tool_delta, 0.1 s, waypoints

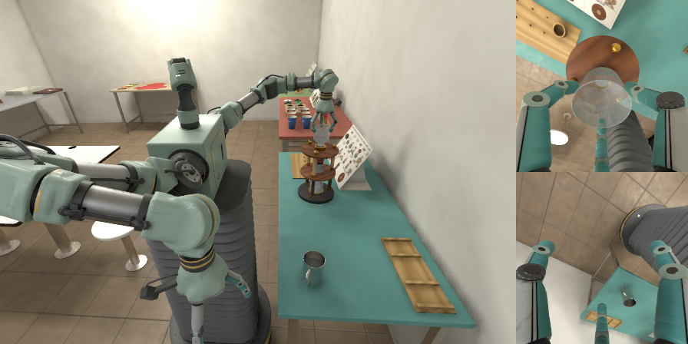R -117 491 292, 0 100 0, 7 0 100, 142, tips 0 -82 147, 71 41 147, -71 41 147. L 313 458 1205, -1 100 1, 82 1 -58, 76, tips 0 45 146, 40 -22 146, -41 -24 146. Base. Camera 867, -2 50 86, 100 4 0

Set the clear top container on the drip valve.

R500500500499500500500m500500500 L500500511500500500485t500485497i480510495m520512495 B500499500
